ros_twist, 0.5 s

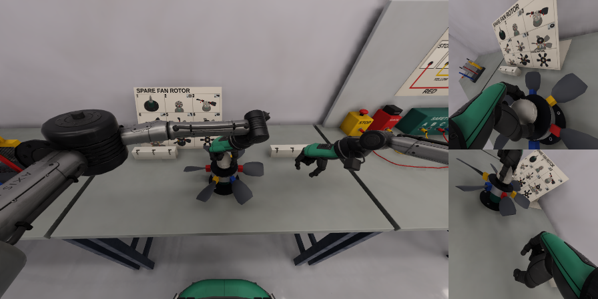R 468 -299 102, -1 0 -100, 70 71 -1, 20, tips 15 23 124, 16 71 126, 6 44 74, -10 40 66, -21 39 60. L 488 -1 134, 0 0 -100, -58 -82 1, 49, tips 15 -15 124, 24 -79 126, 6 -80 126, -10 -40 66, -22 -39 59. Base. Head 0 39. Camera 117 0 537, 73 0 -69, 0 -100 0

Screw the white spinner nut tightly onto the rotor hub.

right_twist: {linear: {x: 0.000, y: 0.000, z: 0.000}, angular: {x: 0.00, y: 0.00, z: 0.00}}
right_gripper: {position: 0.020}
right_thumb: {thumb_x: 0.000, thumb_y: 0.000, thumb_z: 0.000}
right_index: {index_x: 0.000, index_y: 0.000, index_z: 0.000}
right_middle: {middle_x: 0.000, middle_y: 0.000, middle_z: 0.000}
right_ring: {ring_x: 0.000, ring_y: 0.000, ring_z: 0.000}
right_little: {little_x: 0.000, little_y: 0.000, little_z: 0.000}
left_twist: {linear: {x: 0.001, y: 0.000, z: 0.001}, angular: {x: 0.00, y: 0.00, z: 0.00}}
left_gripper: {position: 0.032}
left_thumb: {thumb_x: 0.002, thumb_y: -0.026, thumb_z: -0.005}
left_index: {index_x: -0.002, index_y: 0.015, index_z: -0.001}
left_middle: {middle_x: 0.000, middle_y: 0.012, middle_z: -0.002}
left_ring: {ring_x: 0.000, ring_y: 0.000, ring_z: -0.010}
left_little: {little_x: 0.003, little_y: 0.000, little_z: -0.008}
cmd_vel: {linear: {x: 0.000, y: 0.000}, angular: {z: 0.000}}
head: {pan: 0.00, tilt: 0.00}
